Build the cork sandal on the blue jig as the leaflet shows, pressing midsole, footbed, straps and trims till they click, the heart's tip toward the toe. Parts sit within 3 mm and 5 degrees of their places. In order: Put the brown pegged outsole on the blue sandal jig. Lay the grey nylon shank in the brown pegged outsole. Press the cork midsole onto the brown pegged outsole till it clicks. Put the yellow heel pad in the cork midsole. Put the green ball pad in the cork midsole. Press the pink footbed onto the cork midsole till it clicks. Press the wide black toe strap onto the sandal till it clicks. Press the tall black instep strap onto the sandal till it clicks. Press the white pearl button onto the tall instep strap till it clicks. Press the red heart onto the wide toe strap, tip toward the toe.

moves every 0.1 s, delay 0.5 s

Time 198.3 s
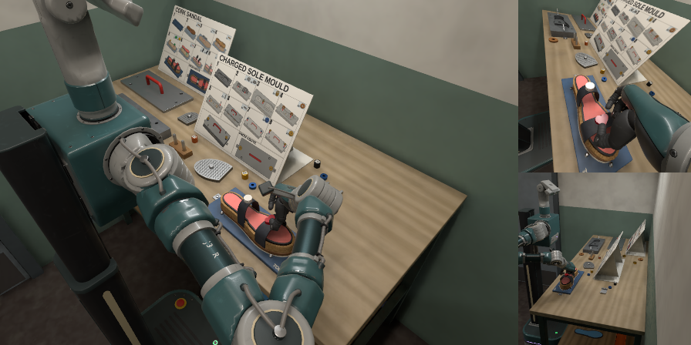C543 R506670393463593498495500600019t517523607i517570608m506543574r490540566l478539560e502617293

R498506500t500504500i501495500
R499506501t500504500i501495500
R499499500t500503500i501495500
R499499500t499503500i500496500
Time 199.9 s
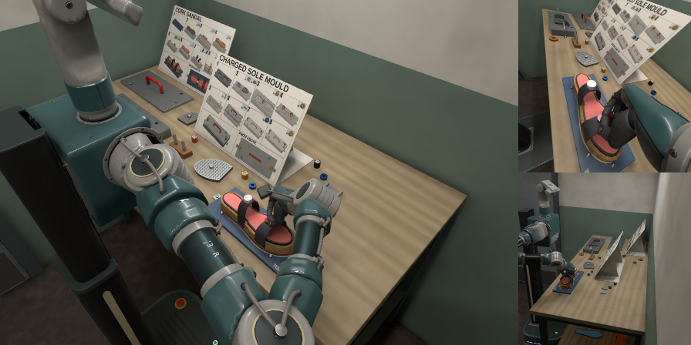C543 R505672393463593498495500600000t518539607i519552608m507543574r490540566l478539560e502617293

Rm500500497r500500497
R499499500i503485489l500500498
R499491500t502511492i502491492m499500500r500501500l501500500
R499482500t501505497i500498498m500500502r500500503l500500503
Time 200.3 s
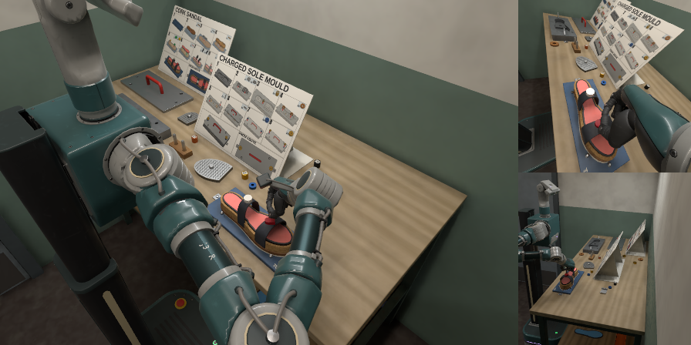C543 R505664393464593499495500600000t517541606i520550607m507543572r490540564l479539558e501617292

R498472499t500494500i498509500m500499504r500500504
R495464498t500498501i499505501r500500504l500500503e496506497
R491460494t500492501i499509501m500500502l500500502e494508497
R488460490t500496501i499504501m500501502e492509496
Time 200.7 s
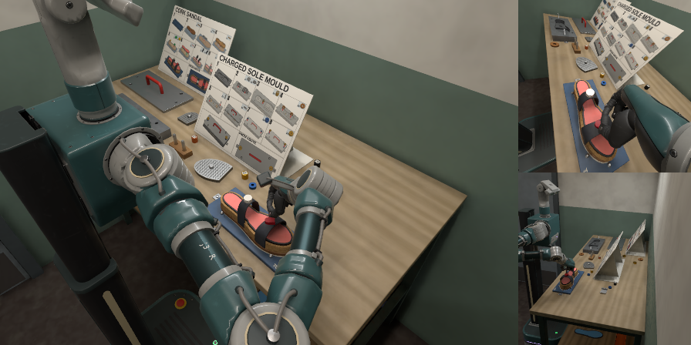C543 R505664393463593498495500600000t517541606i519550607m507543569r490540561l479539555e502617292

R487465489t500492501i499508500l500500501
R488471490t500497500i499503500
R491482494t500493500i499507500
R495489497t500490501i499510500
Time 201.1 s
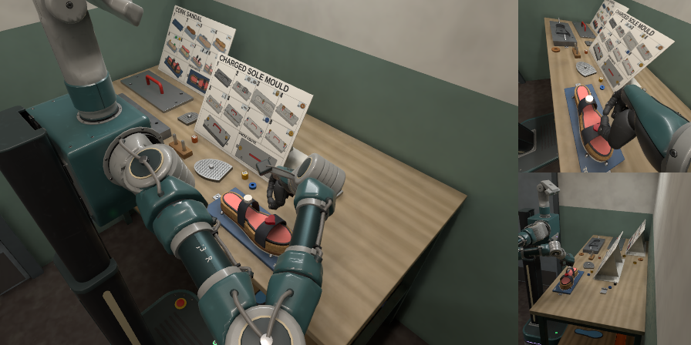C543 R505656393464593498495500600000t517539605i519555607m507543572r490540564l479539558e501618292

R497495499t497485501i498515500
Rt497485508i498517509
Rt498485513i499517517
Rt502483515i500513515
